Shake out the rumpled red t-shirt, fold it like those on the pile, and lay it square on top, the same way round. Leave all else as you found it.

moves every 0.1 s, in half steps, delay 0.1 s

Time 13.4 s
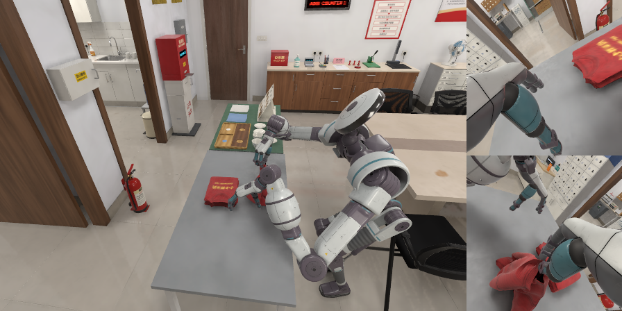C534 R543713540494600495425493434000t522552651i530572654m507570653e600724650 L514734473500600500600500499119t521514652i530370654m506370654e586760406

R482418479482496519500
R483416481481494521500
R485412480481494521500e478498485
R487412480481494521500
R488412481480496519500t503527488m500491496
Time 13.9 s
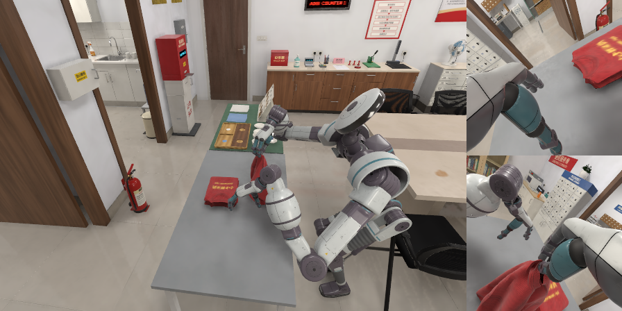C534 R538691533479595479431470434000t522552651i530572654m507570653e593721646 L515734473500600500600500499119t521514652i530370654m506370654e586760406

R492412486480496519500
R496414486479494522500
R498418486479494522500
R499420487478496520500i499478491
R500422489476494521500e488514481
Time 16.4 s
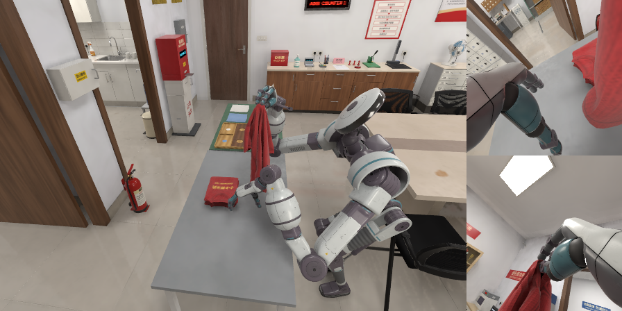C534 R536615521447517417490402486000t521554651i531572655m505569654e574735617 L514734473500600500600500499119t521514652i530370654m506370654e586760406

hold
hold
hold
hold
hold
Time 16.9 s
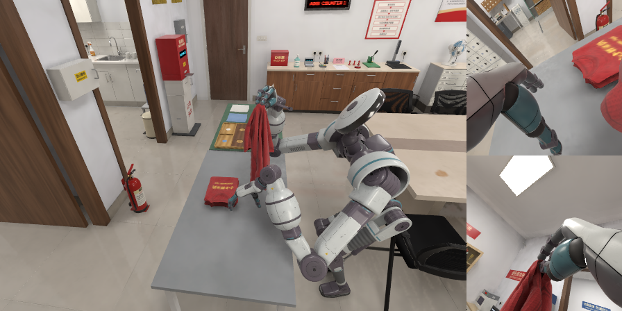C534 R536615521447517417490402486000t521554651i531572655m505569654e574735617 L514734473500600500600500499119t521514652i530370654m506370654e586760406

hold
hold
hold
hold
hold
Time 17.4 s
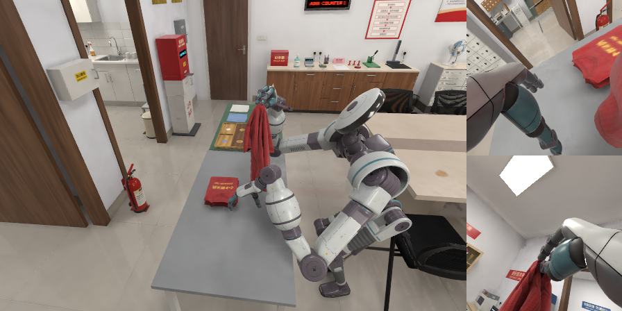C534 R536615521447517417490402486000t521554651i531572655m505569654e574735617 L514734473500600500600500499119t521514652i530370654m506370654e586760406

hold
hold
hold
hold
hold
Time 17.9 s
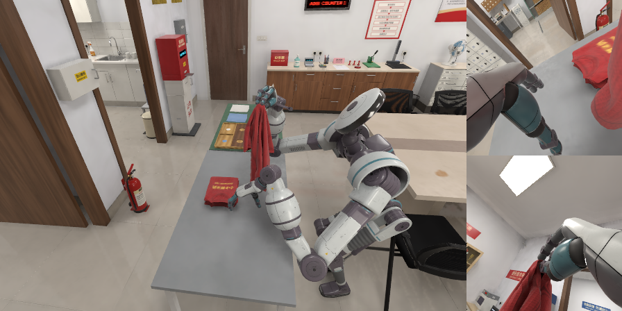C534 R536615521447517417490402486000t521554651i531572655m505569654e574735617 L514734473500600500600500499119t521514652i530370654m506370654e586760406

hold
hold
hold
hold
hold
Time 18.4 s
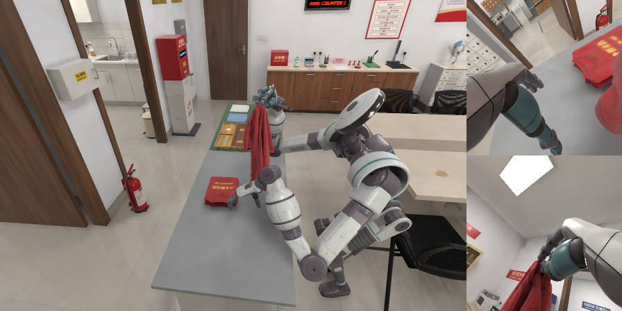C534 R536615521447517417490402486000t521554651i531572655m505569654e574735617 L514734473500600500600500499119t521514652i530370654m506370654e586760406

hold
E500499
E508486
E523459
E541425
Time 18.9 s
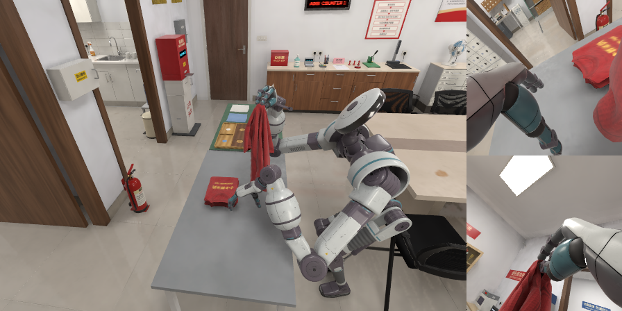C534 R536615521447517417490402486000t521554651i531572655m505569654e574735617 L514734473500600500600500499119t521514652i530370654m506370654e586760406

E556398
E561388
E556398
E540426
hold
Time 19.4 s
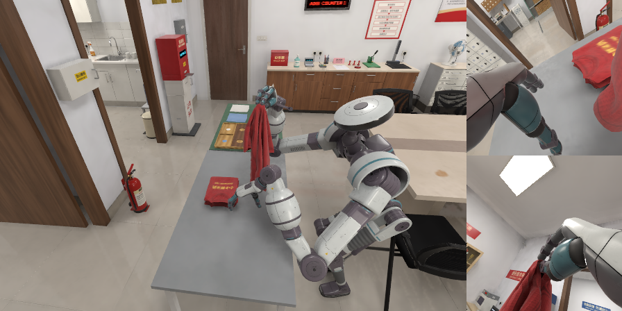C534 R536615521447517417490402486000t521554651i531572655m505569654e574735617 L514734473500600500600500499119t521514652i530370654m506370654e586760406

hold
hold
hold
hold
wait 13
R500492500e505486516 L500494500
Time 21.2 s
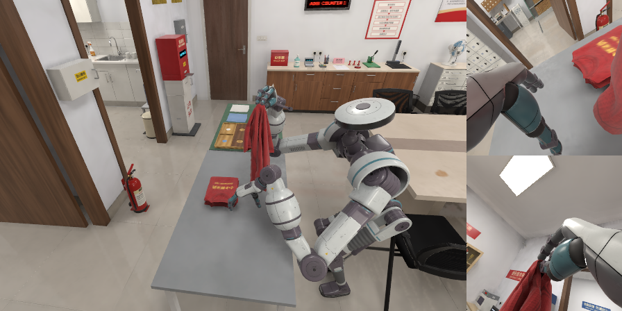C534 R536615521447517417490402486000t521554651i531572655m505569654e574735617 L514734473500600500600500499119t521514652i530370654m506370654e586760406

R502478500500500502500e515460539 L500480500e500484504
R504462500e524436553 L500462500e500468504
R506450500e525422550 L502448502500500502500e498456506
R504442500e521416545 L500440500e497452508
R502444500e518424535 L500444498e497454510
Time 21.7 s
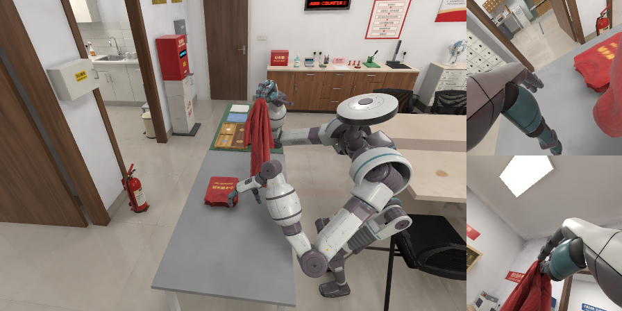C534 R537606521447517417491401486000t521554651i531572655m505569654e578723626 L515725474499600500600501499119t521514652i530370654m506370654e585754407

R500452500e518436525 L498454498e503458508
R498458500e519442521 L500458500e507460508
R500456500e519440521 L500456500e507458510
R500456502e522438523 L502456500e507460512
R498464500e526442524 L502464500e511466513
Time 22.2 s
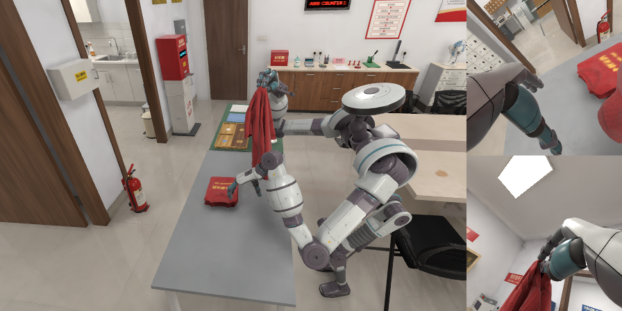C534 R537593520447517417491401486000t521554651i531572655m505569654e582705633 L514712473499600500600501499119t521514652i530370654m506370654e586743409

R496478500e532452524 L500478502e521472511
R494494500500500498500e525472520 L500496500500500498500e519488509
R496502500e513490511 L500504500
Rm501491496
hold
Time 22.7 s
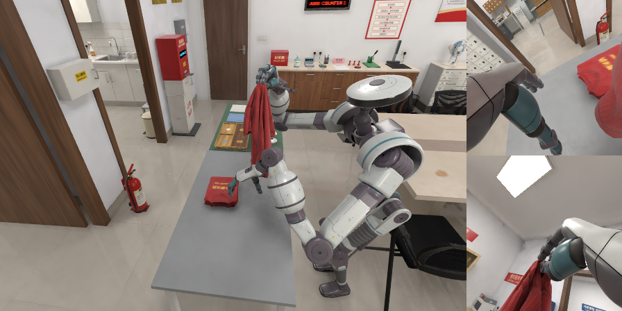C534 R536590521447518417490402486000t521554651i531572655m505569654e588695639 L515709473500600500600500499119t521514652i530370654m506370654e590738412

hold
hold
hold
hold
hold
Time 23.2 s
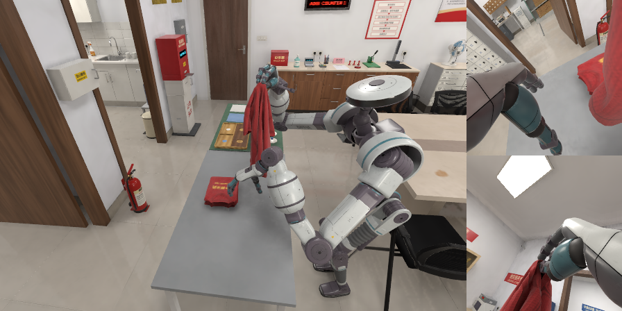C534 R536590521447517417490402486000t521554651i531572655m505569654e588695639 L515709473500600500600500499119t521514652i530370654m506370654e589738412

hold
hold
hold
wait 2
R496498500500504500500 L499490492504496502500t500498500i500501500m500501500e501496490
R492498501502508498500 L501476484510494503500t500493502i500504501m500503500e503492478
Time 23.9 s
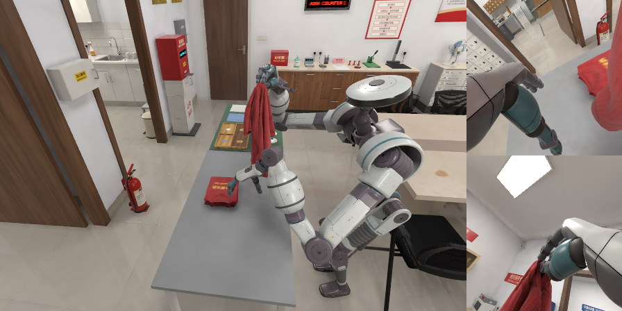C534 R536590521447517417490402486000t521554651i531572655m505569654e588695639 L515709473500600500600500499119t521514652i530370654m506370654e589738412

R486498501504512496500 L502462476518490507500t500498501i500502501e506486466
R482498501506516494500 L502452472525486508500t500491502i500506501e507484457
R480496501506520494500 L502446474527484510500t500486502i500509502m500504500e507482453
R480496501506520494500 L502446476527484510500t500497500i500503500m500503500e507480455
R478498501506520494500t504527487 L503446480527486508500t500501499i500500499m500505500e507480457
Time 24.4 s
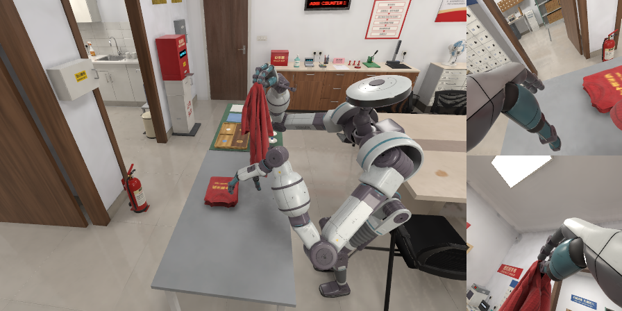C534 R532589521439522424485403484000t521554651i531572655m505569654e584694635 L515699468493598516599506509108t522504654i530378655m506373654e591734403

R478498503506518496500 L501446482529486508500t500502500i500501500m500501500e507478459
R478498503508518495500 L501444484529484510500t500506499i500499500m500501500e507478459
R478496501508520493500 L503444488527484510500t500502499i500503500m500504500e507478461
R478496501506520494500 L505444490527486510500t500499499m500505500e508476463
R478498501506518494500 L503444490527486508500m500505500e506478468
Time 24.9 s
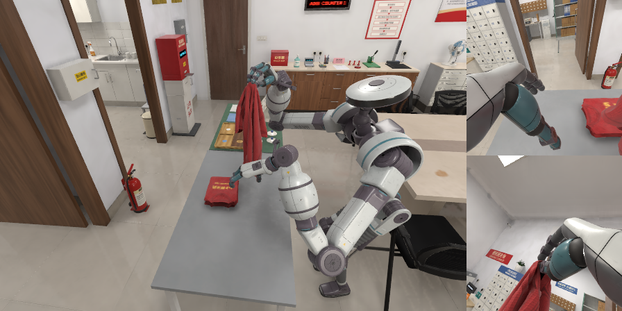C534 R525589522428530437477404481000t521554651i531572655m505569654e579689632 L515684465480591537596511525109t522507654i530379655m506377654e592728393

R476500502506518494500 L504444494529484508500t500493499i500503500m500505500e499490488
R478496501506520494500 L504442496529484510500t500494499i500504500m500505500
R478498501506520494500 L506446498529488510500t500497500m500505500
R478496501505522492500 L506442498527492510500t500496500i500504500m500505500
R476498502503522490500 L508442501529494510500t500496500i500504500m500505500
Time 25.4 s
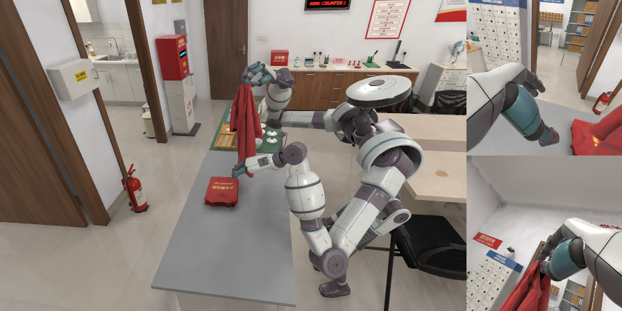C534 R519589523421537451469407481000t521554651i531572655m505569654e574683628 L515669464467577555591511540092t522498653i530385655m506386654e592726391

R476496500503522490500 L510442505531496510500t500495500i500505500m500505500
R474498500503524492500 L513442511531496510500t499496500m500505500
R476498502503524492500 L515440515529496510500t499495500i500505500m500505500
R476498502503524490500 L519440521529496510500m500505500
R474496502503524490500 L522438523531496510500t500496500i500505500m500505500
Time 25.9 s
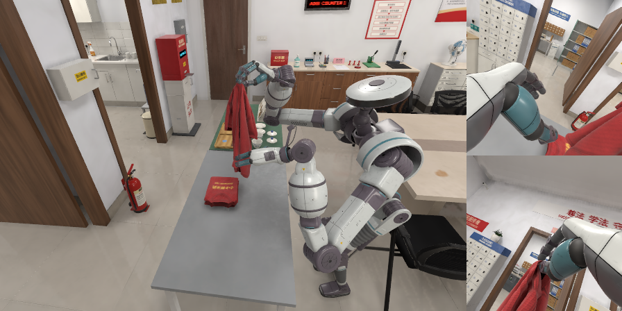C534 R512589524416545469458411486000t521554651i531571655m505569654e569675622 L518652466458557571588508546080t521492653i530391655m506393654e589729399

R474496500503524490500 L524440524531496510500t500497500i500504500m500505500
R474498500503524490500 L524440526531496512500t500495500i500505500m500505500
R474498500503522490500 L526438532531498512500t500493500i500504500m500505500
R474498500503522490500e487452483 L526438534529498510500t500490500i500505500m500505500
R478498501503518492500e493450492 L522450531525498508500t500497500i500505500m500505500
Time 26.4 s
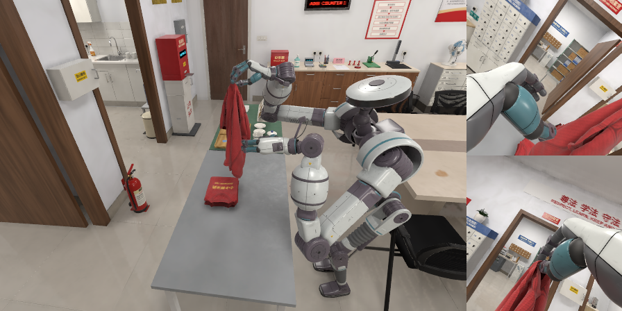C534 R505589525416553487447415494000t520554651i531571655m505569654e563665615 L524635474451531582586503550066t521486653i530398655m506401654e582731413

R484496503502514494500e498458498 L516464523518498507500t500497500i500505500
Re500476500 L509482513510498503500t500501500i500501500m499500500
R498496498500504500500 Lt501490499i500506499m500503499
L500500498t500499500i500502500m500501500
R500500498 Lt500498500
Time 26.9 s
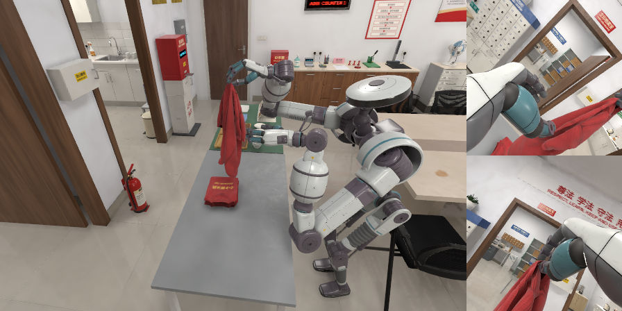C534 R502589526418557497443418499000t520554651i531571655m505569654e563656614 L527627479448517584585501552054t521479653i530404655m506405654e578730421

hold
hold
Li500501500
hold
hold
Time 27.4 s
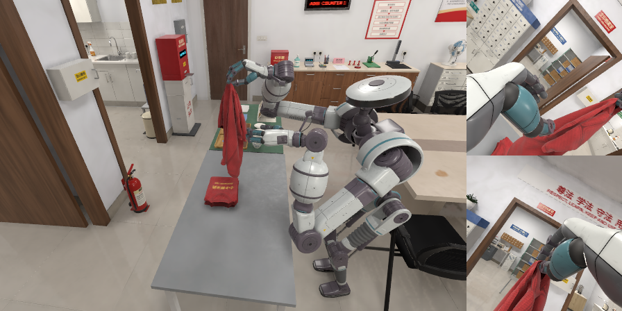C534 R501589525418557497443418499000t520554651i531571655m505569654e562656614 L527626479449517584585501552051t521478653i529406655m506406654e578730421

hold
hold
hold
hold
hold
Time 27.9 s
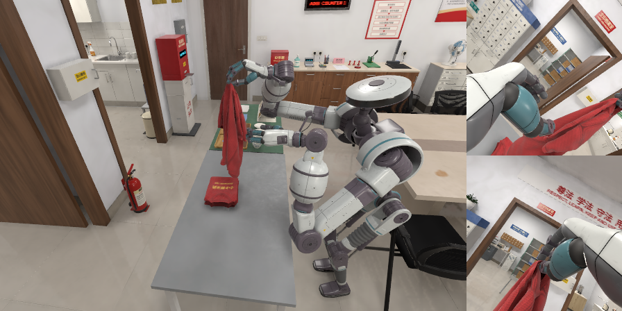C534 R501589525418557497443418499000t520554651i531571655m505569654e562656614 L527627479449517584585501552051t521478653i529406655m506406654e578730421

hold
hold
hold
hold
hold
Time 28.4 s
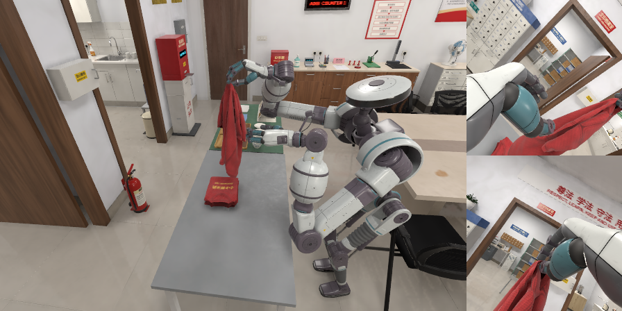C534 R501589525418557497443418499000t520554651i531571655m505569654e562656614 L527627479449517584585501552051t521478653i529406655m506406654e578730421

hold
hold
hold
hold
hold
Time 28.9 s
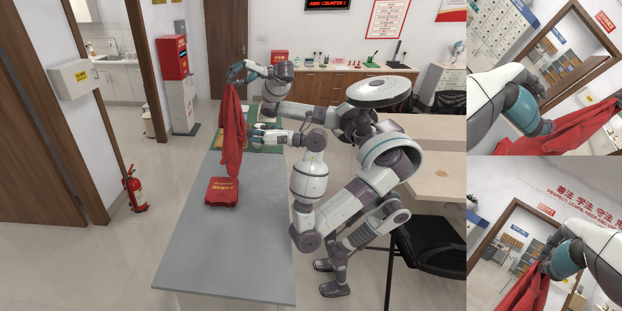C534 R501589525418557497443418499000t520554651i531571655m505569654e562656614 L527627479449517584585501552051t521478653i529406655m506406654e578730421

hold
hold
hold
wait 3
L499500514502502502500
L496500530506502504500t500498500i500502500m500502500
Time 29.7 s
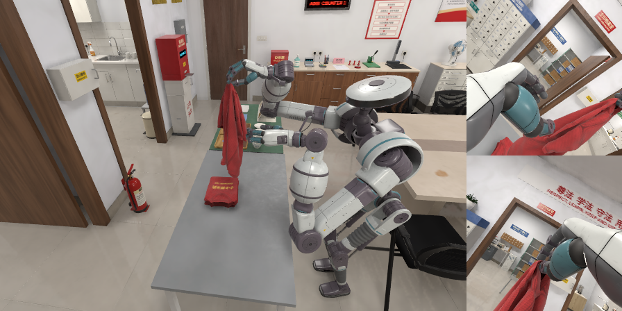C534 R501589525418557497443418499000t520554651i531571655m505569654e562656614 L527626479449517584585501552051t521478653i529406655m506406654e578730421

L493500551508504503500t500496500i500503500m500501500
L492500565510504505500t500499500i500502500m500501500e505518544
L493500571513504507500t500497500i500503500m500501500e509514515
L493500571514504507500t500491499i500507499m500504500e511514509
L495500569514506507500t500498500i500502500m500503500e507512516
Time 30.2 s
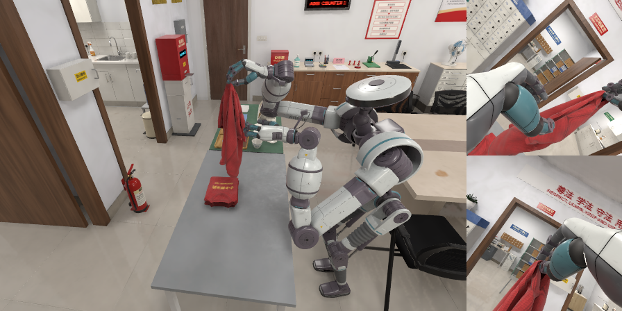C534 R501589526418557497443418499000t520554651i531571655m505569654e563656614 L525626494451508587587501549045t522475653i529410655m506408654e579733429

L494498567512506507500t500496499i500504499e504506506
R500500502 L494500557510504505500t500502500i500498500m500501500e502504504
L495500538508502503500
L497502520
L501498508502502502500
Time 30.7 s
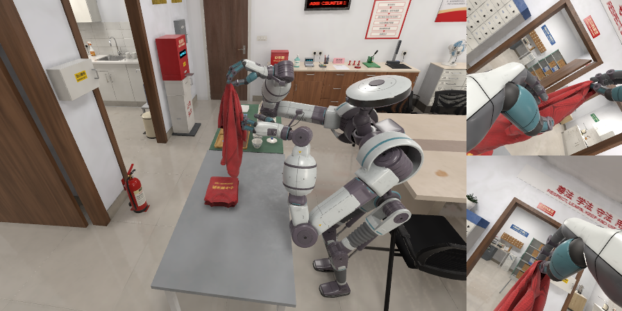C534 R501589526418557497443418499000t520554651i531571655m505569654e563656614 L523626508454497589589500546039t522471653i529412654m506411654e579735432

hold
hold
L500500498
hold
hold
hold
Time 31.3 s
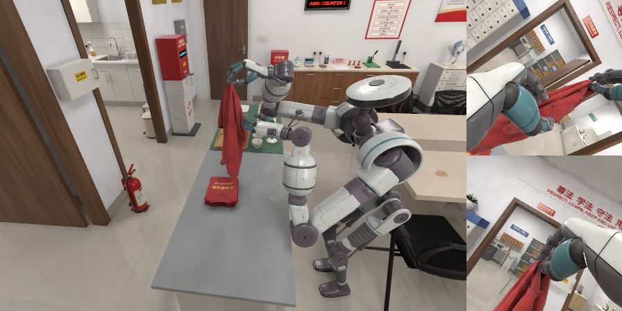C534 R501589526418557497443418499000t520554651i531571655m505569654e563656614 L523625508454497589589500546040t521472653i529412654m506411654e580736433

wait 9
L498500506e497494490
L497502512e495488482
L495502518e491486483
L493502522e491486489
L492500525e490488501
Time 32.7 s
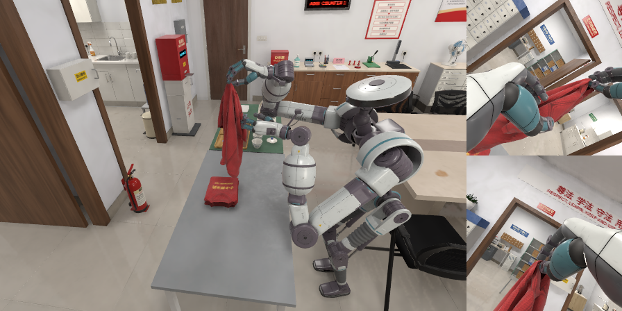C534 R502589525418557497443418499000t520554651i531571655m505569654e563656614 L523625510454497589589501546040t521472653i529412654m506411654e579734430

L492500525e493494511
L490502525e495498518
L490502525e495496516
L487502523e492492507
L487502521e490488495
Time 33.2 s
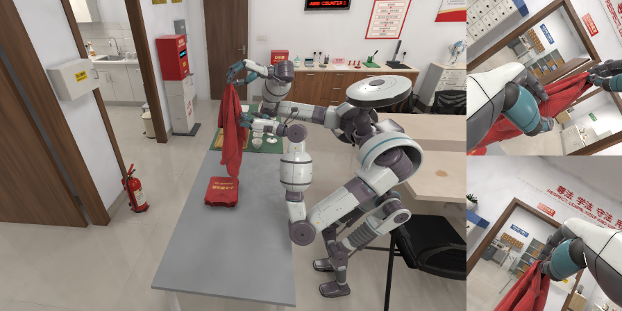C534 R502589526418557497443418499000t520554651i531571655m505569654e563656614 L520626517454497589589500546040t521472653i529412654m506411654e577732432

L489500517e489482485
L491500513e491482483
Le495488488
hold
hold
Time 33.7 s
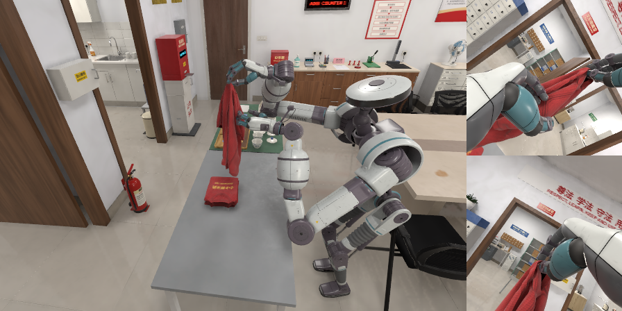C534 R501589525418557497443418499000t520554651i531571655m505569654e563656614 L517626521454497589589500546040t521472653i529412654m506411654e575729430

hold
hold
hold
hold
hold
